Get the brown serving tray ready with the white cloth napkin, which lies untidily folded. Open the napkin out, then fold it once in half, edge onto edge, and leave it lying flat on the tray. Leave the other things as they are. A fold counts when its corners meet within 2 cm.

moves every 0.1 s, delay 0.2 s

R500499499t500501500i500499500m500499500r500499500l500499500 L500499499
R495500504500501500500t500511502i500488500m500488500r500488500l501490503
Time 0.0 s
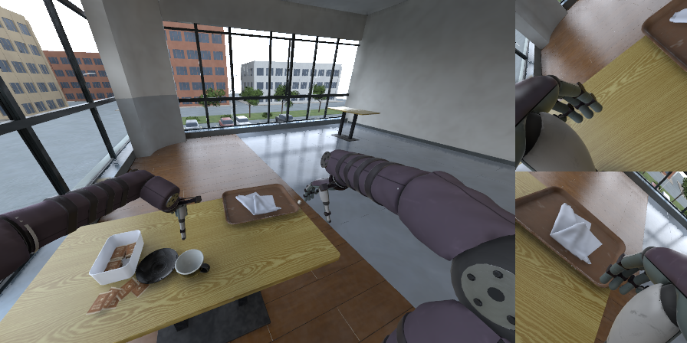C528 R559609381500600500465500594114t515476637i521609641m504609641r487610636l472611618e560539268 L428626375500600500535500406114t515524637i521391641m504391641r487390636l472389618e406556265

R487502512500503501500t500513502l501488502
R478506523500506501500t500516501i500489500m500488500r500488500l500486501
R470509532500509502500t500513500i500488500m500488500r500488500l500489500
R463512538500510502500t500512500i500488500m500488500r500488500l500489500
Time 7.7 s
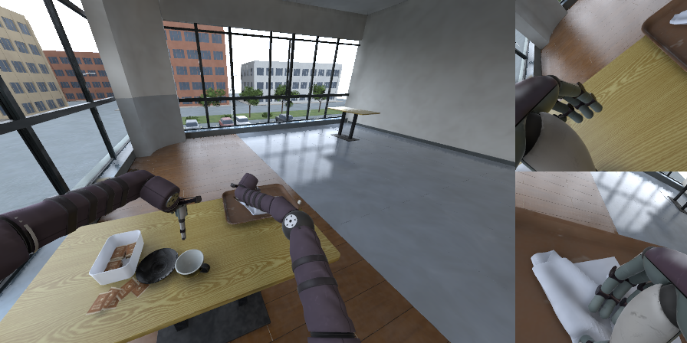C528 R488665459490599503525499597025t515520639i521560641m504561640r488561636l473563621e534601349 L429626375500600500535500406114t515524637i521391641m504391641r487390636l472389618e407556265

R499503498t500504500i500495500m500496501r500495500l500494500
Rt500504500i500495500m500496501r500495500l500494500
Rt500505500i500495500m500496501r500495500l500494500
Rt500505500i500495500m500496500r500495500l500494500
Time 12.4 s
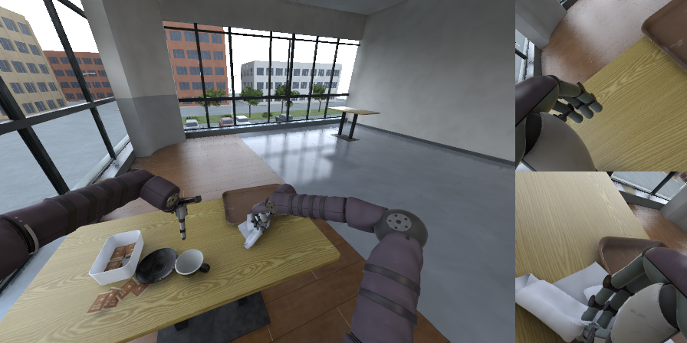C528 R503658404500600501414500551000t515533640i523545642m504545640r487543636l473545621e587579323 L429626375500600500535500406114t515524637i521391641m504391641r487390636l472389618e406556265

R529509454499479500500e535520478
R529510456499480500500
R526511461498483500500
R521510469498487500500
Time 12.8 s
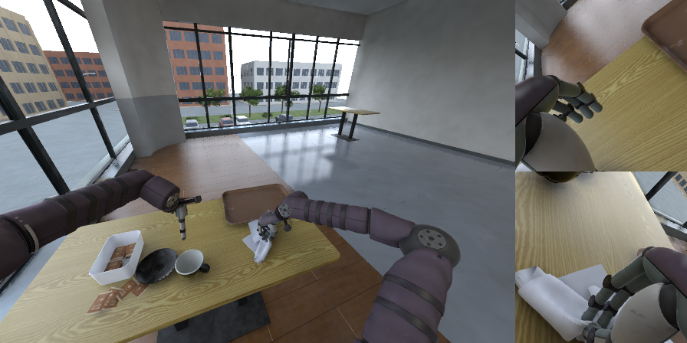C528 R513660389500600501404500527000t515533640i523545642m504545640r487543636l473545621e600585316 L429626375500600500535500406114t515524637i521391641m504391641r487390636l472389618e406556265

R514507480499492500500
hold
hold
hold
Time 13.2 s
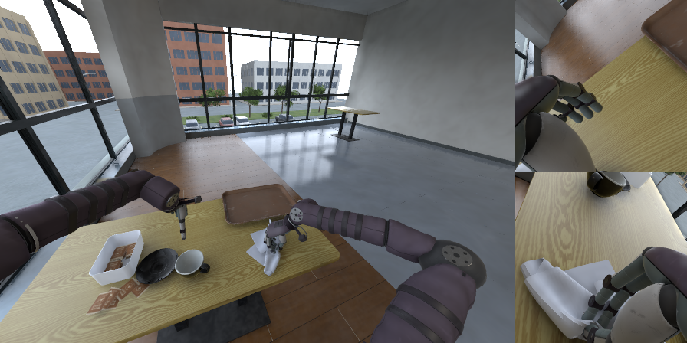C528 R521664376500600500400500508000t515533640i523545642m504545640r488543636l473545621e607589309 L428626375500600500535500406114t515524637i521391641m504391641r487390636l472389618e406556265

hold
hold
Rt502512496i497494496m500500499r499504501l499504500
Rt501497499i499510499m500512501r499513501l499516501
Rt501483500i500524500m500518500r499524501l499526500
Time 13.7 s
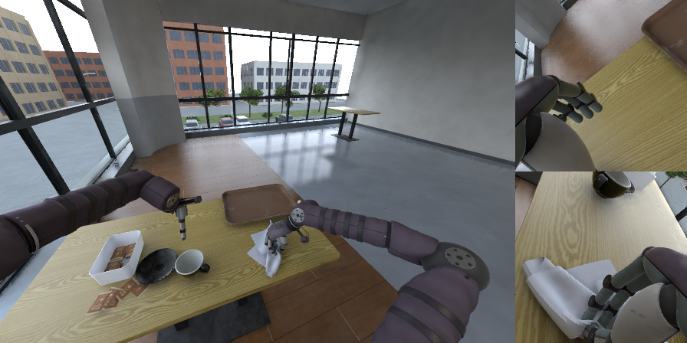C528 R522664375500600500400500506000t515533640i523545642m504545640r487543636l473545621e608590309 L428626375500600500535500406114t515524637i521391641m504391641r487390636l472389618e406556265

Rt501478501i500525500m500522500r500523499l500519500
Ri499516499r501514499l501509499
Ri499505499r501507499l501505499
hold
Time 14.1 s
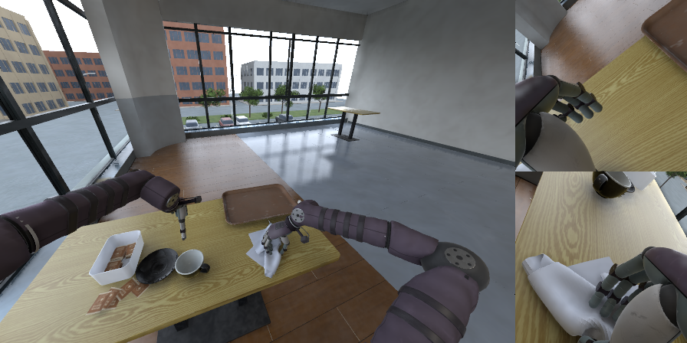C528 R522664375500600500400500507038t515516640i522570641m504568640r487568636l472570621e608590309 L428626375500600500535500406114t515524637i521391641m504391641r487390636l472389618e406556265

Rl500503500
hold
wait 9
R499490499499502500500
R499479499499504500500
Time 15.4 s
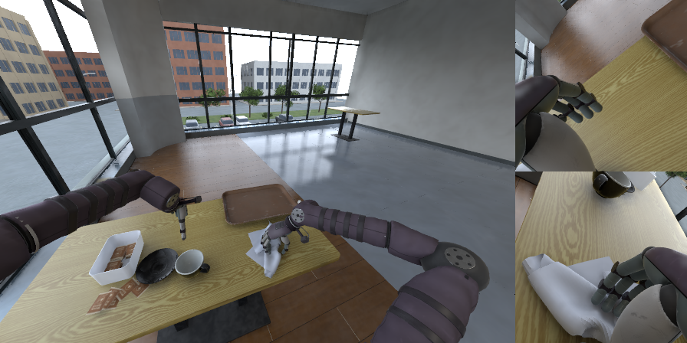C528 R522664375500600500400500507045t515512640i521572641m504571640r487572636l472575621e608590309 L428626375500600500535500406114t515524637i521391641m504391641r487390636l472389618e406556265

R499470500500509500500
R499470501500515500500
R498474502500520500500
R497481503500523499500
